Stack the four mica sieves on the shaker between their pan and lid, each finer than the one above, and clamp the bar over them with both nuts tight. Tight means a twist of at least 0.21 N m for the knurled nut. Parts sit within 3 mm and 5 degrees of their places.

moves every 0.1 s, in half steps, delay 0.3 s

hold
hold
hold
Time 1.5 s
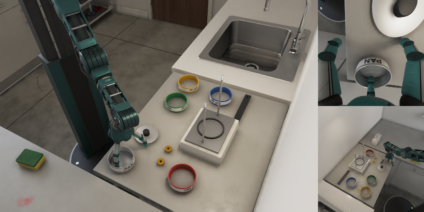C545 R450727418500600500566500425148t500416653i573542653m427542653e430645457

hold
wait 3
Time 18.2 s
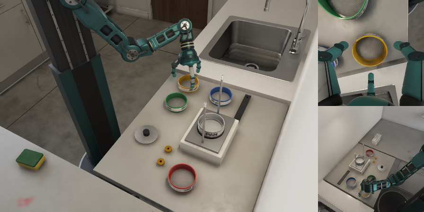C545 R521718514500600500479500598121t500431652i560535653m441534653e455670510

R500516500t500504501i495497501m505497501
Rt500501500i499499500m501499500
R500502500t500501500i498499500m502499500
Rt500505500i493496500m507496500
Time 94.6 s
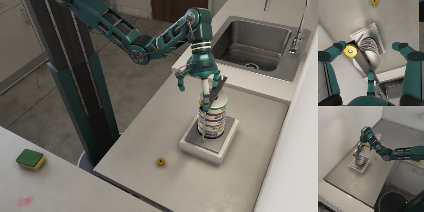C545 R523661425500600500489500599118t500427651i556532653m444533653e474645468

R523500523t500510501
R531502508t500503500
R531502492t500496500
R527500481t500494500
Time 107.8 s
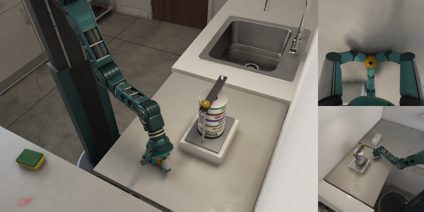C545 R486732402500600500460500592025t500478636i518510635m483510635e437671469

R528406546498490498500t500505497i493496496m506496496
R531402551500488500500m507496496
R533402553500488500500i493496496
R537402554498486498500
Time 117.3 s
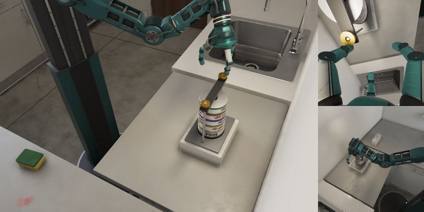C545 R546661463500600500472500596109t500443653i556533653m444533653e485637488

R462498509t500499500
R472500525t500503501
R484504530t500507501
R494502527t500510501
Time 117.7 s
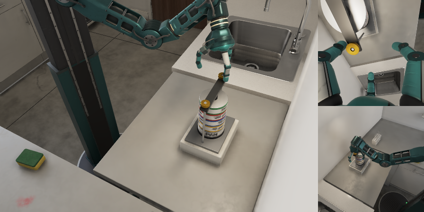C545 R542661458500600500473500596119t500427651i556533653m444533653e483640486

R504500529t500513502
R519500527t500514502
R531500522t500513501
R543502510t500507500
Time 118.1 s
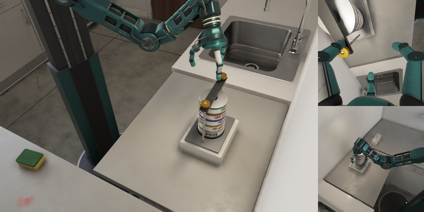C545 R537661462500600499476501597119t500426651i556533653m444533653e481643488

R545504494
R533504478t500496500
R518498470t500493500
R503496466t500491500
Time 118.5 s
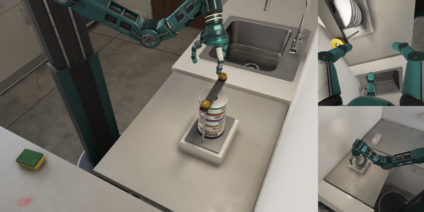C545 R541660466500600500475500597109t500441653i556533653m444533653e483641490

R492498467t500489500
R479500473t500489499
R468500480t500491499
R473498490t500496499
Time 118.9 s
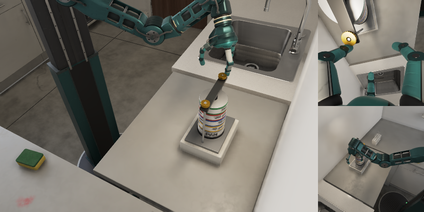C545 R547661461500600500472500596110t500441653i556533653m444533653e485637487

Rt500501500
R497498506t500502500
Rt500504501
Rt500505501
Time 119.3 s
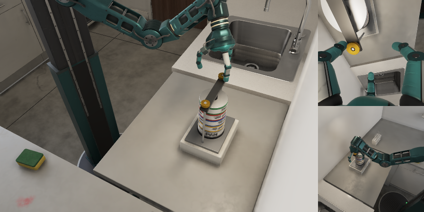C545 R543661458500600500473500596118t500429652i556533653m444533653e484639485

R489500507t500507501
R476500513t500508501
R471500522t500509501
R476500531t500511501
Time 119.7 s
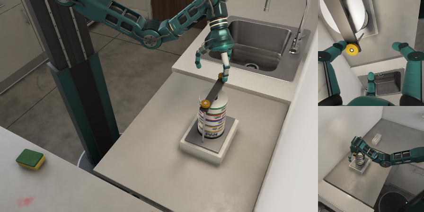C545 R543661458500600500474500597118t500428652i556533653m444533653e484639486

R489500535t500513501
R505500535t500513501
R521500527t500510501
R532502516
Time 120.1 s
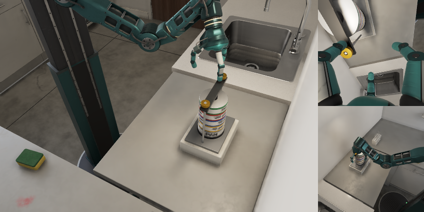C545 R538661460500600500475500597118t500428652i556533653m444533653e481643487

R533502498t500498500
R530500488t500494500
R523498479t500491500
R518500470t500488499
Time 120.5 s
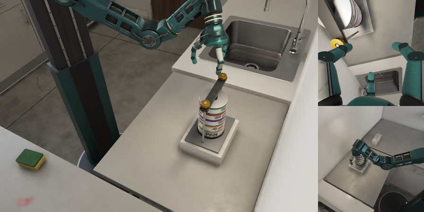C545 R540661466500600500474500597109t500441653i556533653m444533653e483642490

R509500463t500486499
R497500461t500484498
R480498469t500486498
R468498480
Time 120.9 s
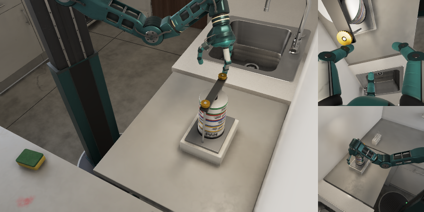C545 R546661464500600500473500596108t500444653i556533653m444533653e485637488

R466498499t500501500
R468500514t500506501
R477500523t500507501
R484502528t500509502
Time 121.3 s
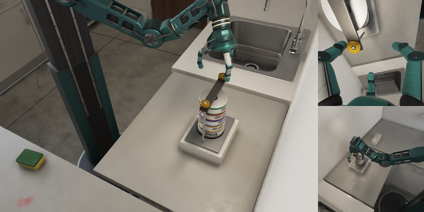C545 R544661458500600500474500596118t500428651i556533653m444533653e484639485

R492502531t500511502
R504500533t500513502
R518500531t500513502
R533500523t500509501
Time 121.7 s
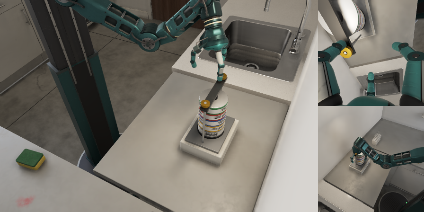C545 R538661460500600499475501597119t500426651i556533653m444533653e481643487

R541502508t500504500
R538504489t500498499
R528500475t500494499
R516498470t500491499
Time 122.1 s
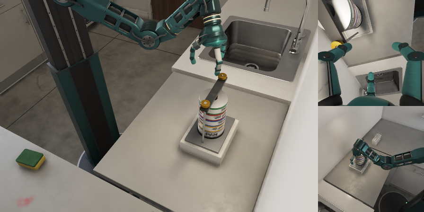C545 R539661465500600500475501597110t500440653i556533653m444533653e483642490

R502496468t500489499
R492498467t500488499
R482498469t500487499
R469498476t500489499
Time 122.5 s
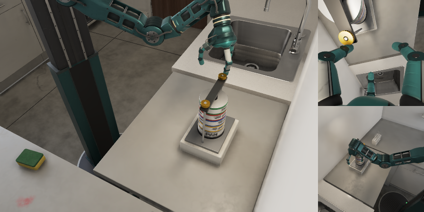C545 R547661463500600500473500596109t500442653i556533653m444533653e485637488

R461498493
R462498511
R472498525t500502500
R484502530t500504501
